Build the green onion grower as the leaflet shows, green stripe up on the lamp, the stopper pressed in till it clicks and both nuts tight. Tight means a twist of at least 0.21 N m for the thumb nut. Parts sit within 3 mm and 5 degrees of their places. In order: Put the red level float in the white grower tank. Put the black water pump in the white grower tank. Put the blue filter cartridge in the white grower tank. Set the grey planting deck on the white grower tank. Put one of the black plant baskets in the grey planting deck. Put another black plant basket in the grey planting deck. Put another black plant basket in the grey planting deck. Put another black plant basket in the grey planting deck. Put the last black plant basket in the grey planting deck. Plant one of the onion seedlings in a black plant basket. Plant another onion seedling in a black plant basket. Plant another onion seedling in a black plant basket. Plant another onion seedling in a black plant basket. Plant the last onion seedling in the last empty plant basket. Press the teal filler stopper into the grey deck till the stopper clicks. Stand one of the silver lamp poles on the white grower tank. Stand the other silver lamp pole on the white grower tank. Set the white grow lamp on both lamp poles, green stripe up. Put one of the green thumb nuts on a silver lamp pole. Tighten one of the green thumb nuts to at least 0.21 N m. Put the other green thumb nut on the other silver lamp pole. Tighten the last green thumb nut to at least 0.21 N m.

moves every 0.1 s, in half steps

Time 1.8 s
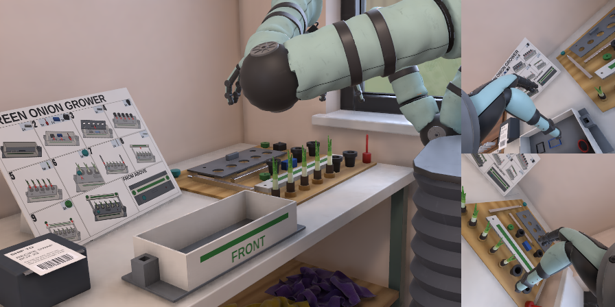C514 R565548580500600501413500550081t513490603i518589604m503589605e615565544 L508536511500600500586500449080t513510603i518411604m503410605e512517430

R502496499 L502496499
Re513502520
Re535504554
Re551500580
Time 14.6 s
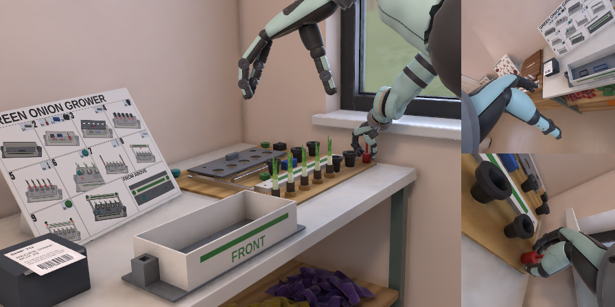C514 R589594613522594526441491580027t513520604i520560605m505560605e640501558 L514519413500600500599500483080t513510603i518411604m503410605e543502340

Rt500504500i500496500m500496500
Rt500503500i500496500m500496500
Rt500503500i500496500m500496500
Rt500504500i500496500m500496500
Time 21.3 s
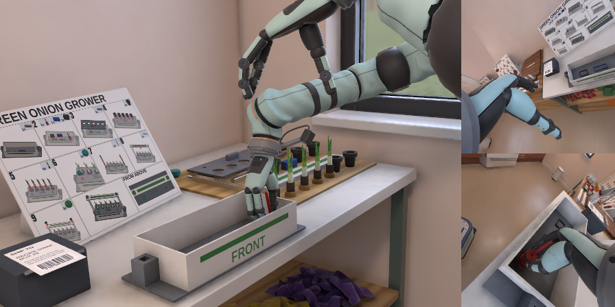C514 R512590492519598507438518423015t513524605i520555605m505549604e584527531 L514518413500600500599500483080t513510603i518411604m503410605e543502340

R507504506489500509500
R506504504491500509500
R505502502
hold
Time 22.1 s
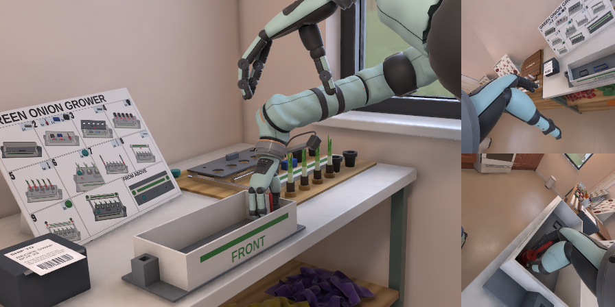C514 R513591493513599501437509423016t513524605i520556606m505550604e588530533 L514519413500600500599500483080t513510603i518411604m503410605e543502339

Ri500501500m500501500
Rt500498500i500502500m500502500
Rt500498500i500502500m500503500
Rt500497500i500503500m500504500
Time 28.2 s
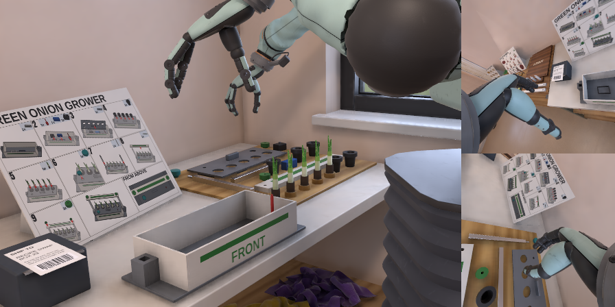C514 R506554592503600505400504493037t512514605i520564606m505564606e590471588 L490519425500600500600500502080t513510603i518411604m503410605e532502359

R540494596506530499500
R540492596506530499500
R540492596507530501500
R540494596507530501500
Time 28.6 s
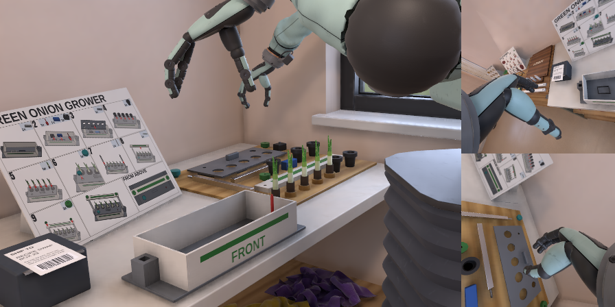C514 R515554614504600508401503517037t512514605i520564606m505564606e592467586 L491519425500600500600500502080t513510603i518411604m503410605e532502359

R541494598506532499500
R540494596506532499500
R539496592506530499500
R539506592506532499500
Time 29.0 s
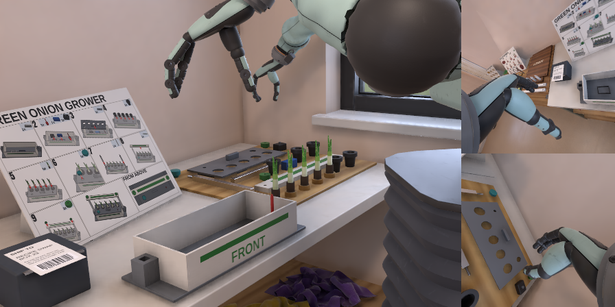C514 R523553635507599511408502540037t512514605i520564606m505564606e592469587 L491518425500600500600500502080t513510603i518411604m503410605e533502359

R536518591506534499500
R534536586506534499500
R531552576507536497500
R523572558507534497500
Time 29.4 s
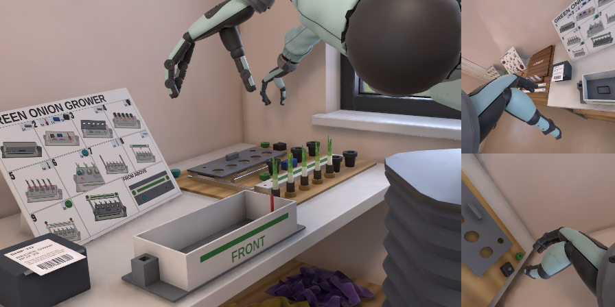C514 R530561654511599512422501563037t512514605i520564606m505564606e589481591 L491518425500600500600500502080t513510603i518411604m503410605e533502359

R513586538506528499500
R506586519506522499500
R502578504505516498500
R498556496504510498500
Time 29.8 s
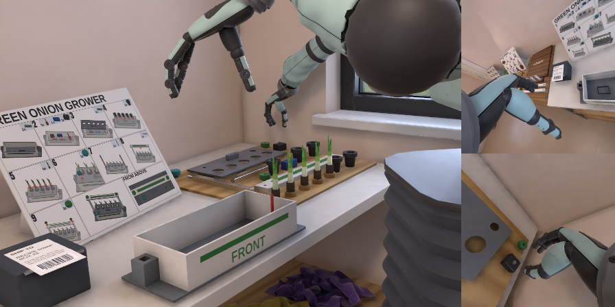C514 R532580660514598513434500575037t512514605i520564606m505564606e584498592 L490519425500600500600500502080t513510603i518411604m503410605e533502358

R500532496502506499500
R500514496
hold
hold
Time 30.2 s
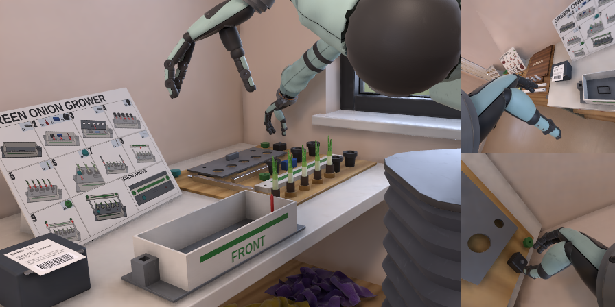C514 R531585660515598513436500577037t512514605i520564606m505564606e582502591 L491518425500600500600500502080t513510603i518411604m503410605e533502358

hold
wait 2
R502496495
hold
R503496497
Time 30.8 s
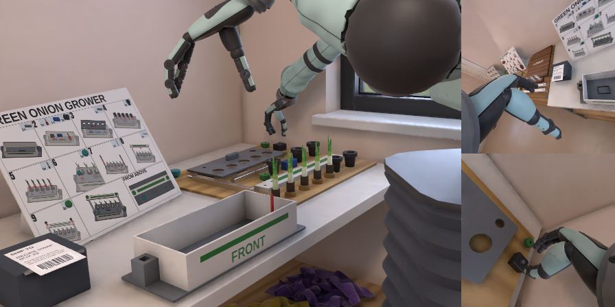C514 R531585660515598513436500577037t512514605i520564606m505564606e583502591 L490519425500600500600500502080t513510603i518411604m503410605e533502358

hold
hold
R505510498500502500500
R510524498
R508532499
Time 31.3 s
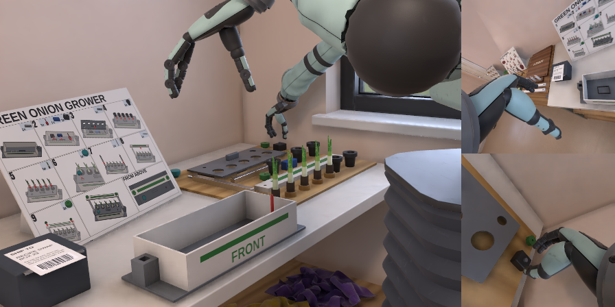C514 R532588660515598512437500577037t512514605i520564606m505564606e582504591 L490519425500600500600500502080t513510603i518411604m503410605e533502358

R504532498
R504524498
R504516498
R501506497
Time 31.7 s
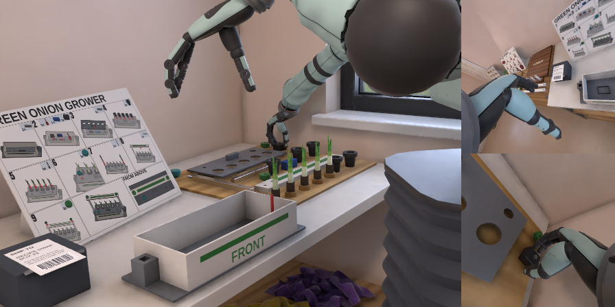C514 R533595660515598512437500577037t512514605i520564606m505564606e581511590 L490519425500600500600500502080t513510603i518411604m503410605e533502358

R501498497
hold
Rt500504500i500496500m500497500
Rt500506500i500494500m500494500
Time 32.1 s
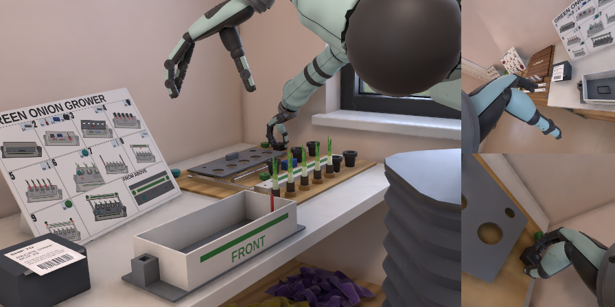C514 R533595660515598513437500577034t512516605i520562606m505563606e581511590 L491519425500600500600500502080t513510603i518411604m503410605e533502358

Ri500494500
Rt500505500i500494500m500494500
Rt500505500i500494500m500494500
Rt501500500i500498500m500497500
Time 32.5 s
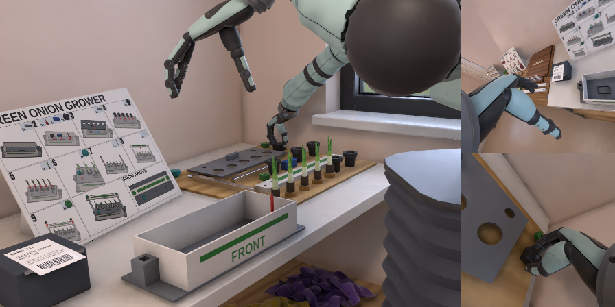C514 R532595660515598513437500577025t512519605i520557606m506557606e581511590 L490519425500600500600500502080t513510603i518411604m503410605e533502358

Rt501507499i499497499m500497499
Rt501514496i499494498m500495497
Rt501519495i499492498m500493497
Ri499492498
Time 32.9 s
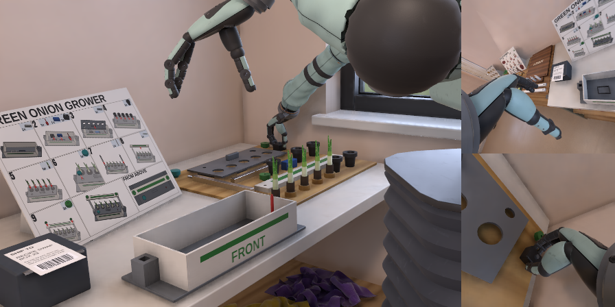C514 R533595660515598513437500577023t512521604i520556606m506557605e581511590 L490519425500600500600500502080t513510603i518411604m503410605e533502358

Ri499490497m499491497
hold
Rt502517495
R501490497
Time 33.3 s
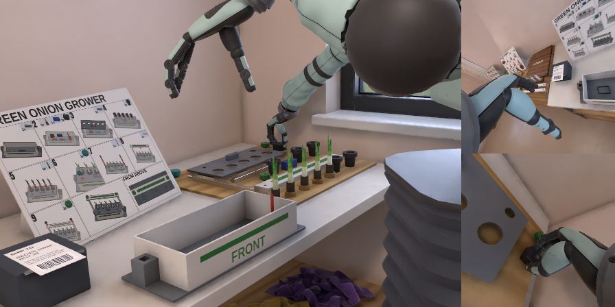C514 R532595660515598513437500577023t512521605i520556605m505557605e581511590 L490519425500600500600500502080t513510603i518411604m503410605e533502358

R501472497498502501500e499476503
R503448497496502500500
R502426484488504499500
R495416465479506498500
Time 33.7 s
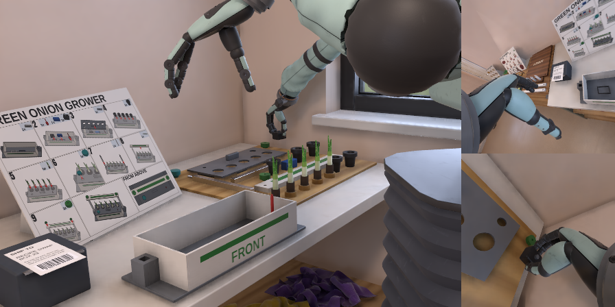C514 R532583658516599506439505579023t512521605i520556605m505556605e582502591 L490519425500600500600500502080t513510603i518411604m503410605e533502358

R487426440475506498500
R479446418474506496500
R474466407476506495500
R472480401477506493500
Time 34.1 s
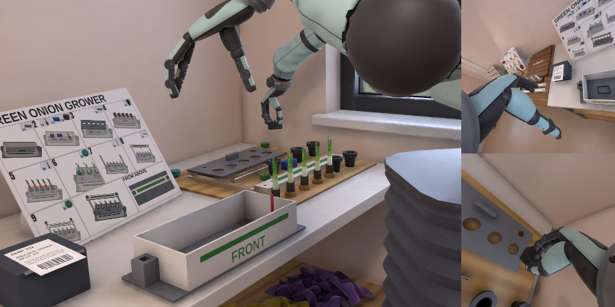C514 R527574640518598488443521580023t512521605i520556605m505556605e585488591 L491519425500600500600500502080t513510603i518411604m503410605e533502358

R470488397477504493500
R467494396480504494500
R467498396483504492500
R469498396483502492500
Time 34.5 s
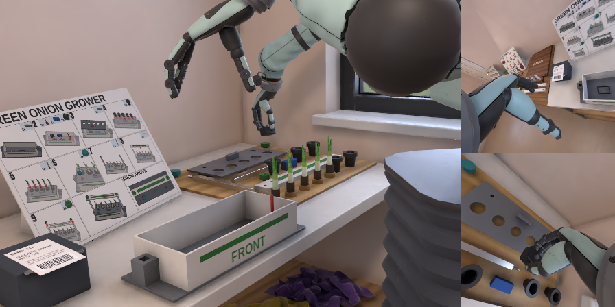C514 R520573617523594474447534577023t512521605i520556605m505556605e584486591 L490519425500600500600500503080t513510603i518411604m503410605e533502359

R469498396485500491500
R469500396488500492500
R469500396490498491500
R469496400491498491500
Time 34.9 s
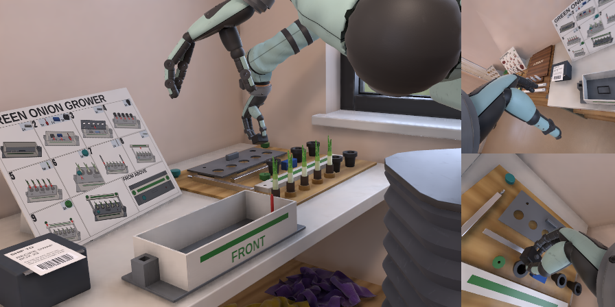C514 R513574594530590467449544574023t512521605i520556605m505556605e580489591 L490519425500600500600500503080t513510603i518411604m503410605e533502359

R469494400492498492500
R471494399495498493500
R474496398497496493500e456522489
R475496395499496492500
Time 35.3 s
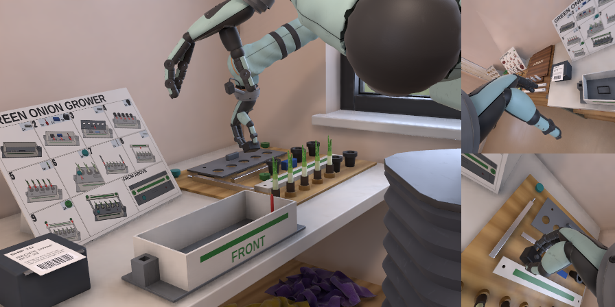C514 R506574572535587465450549571023t512521605i520556605m505556605e572494589 L491519425500600500600500503080t513510603i518411604m503410605e532502359

R475496395499496494500
R474496398502494495500
R473496398503494497500
R473498398503494497500
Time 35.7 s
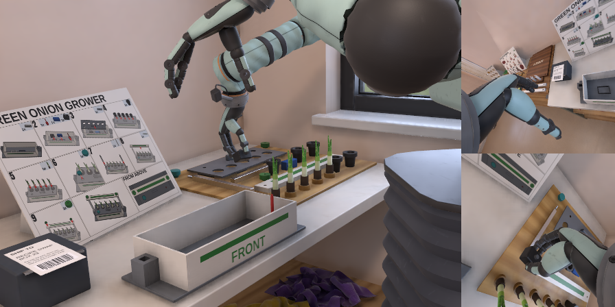C514 R500574550540586468449550570023t512521605i520556605m505556605e559500584 L490519425500600500600500503080t513510603i518411604m503410605e532502359

R471498395505494498500
R470496393508494499500
R470498393509492500500
R471498395510492502500
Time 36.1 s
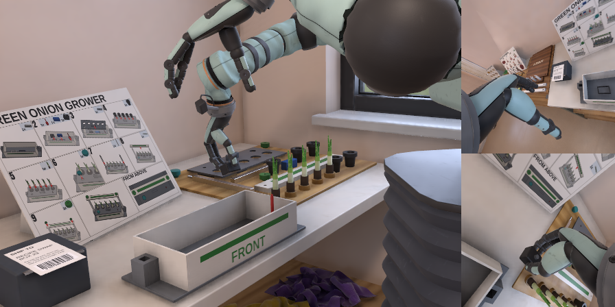C514 R492574527542587476446546571023t512521605i520556605m505556605e543505572 L490519425500600500600500503080t513510603i518411604m503410605e532502359

R474494396511492504500
R476492397511492506500
R478494396512492508500
R478496396513492510500
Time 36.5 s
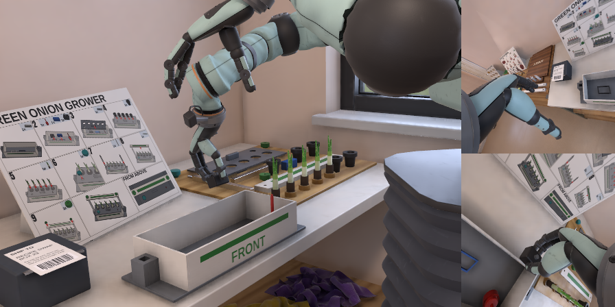C514 R486574504540591487440537571023t512521605i520556605m505556605e529507555 L490519425500600500600500503080t513510603i518411604m503410605e532502359

R476498397514492511500
R476502397515492513500
R478504396515492513500
R478508396514492516500e482518385
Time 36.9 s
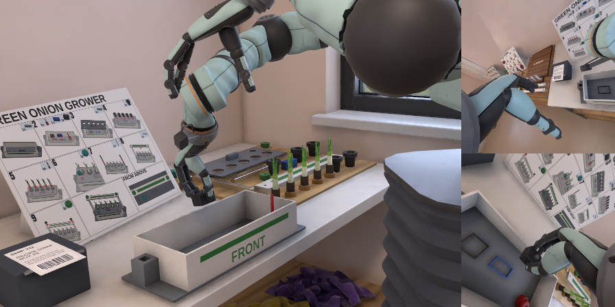C514 R480575481532595500433523571023t512521605i520556605m505556605e520507531 L490519425500600500600500503080t513510603i518411604m503410605e532502359

R480518400513490520500e495528384
R482534410514490522500
R486550434514490522500
R494562461511492519500
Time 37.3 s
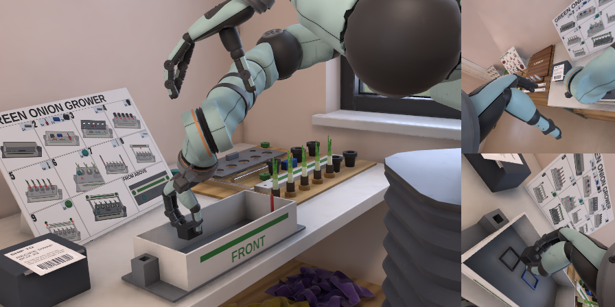C514 R475584464518598513426505567023t512521605i520556605m505556605e521514506 L491519425500600500600500502080t513510603i518411604m503410605e533502359

R498552486506494513500
R500534500501496508500
R502516505
hold
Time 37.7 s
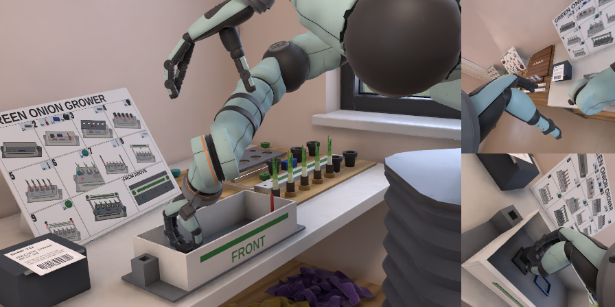C514 R475591463513598515425500566023t512521605i520556605m505556605e523520501 L490519425500600500600500502080t513510603i518411604m503410605e533502359

R503498503
hold
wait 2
R502496504
R501496508
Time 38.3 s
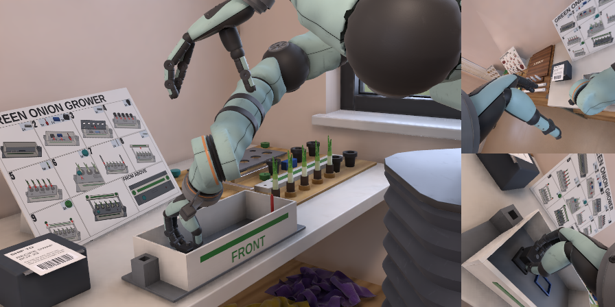C514 R475591463513598515425500566023t512521605i520556605m505556605e523520502 L490519425500600500600500502080t513510603i518411604m503410605e533502358

hold
hold
hold
R506504499
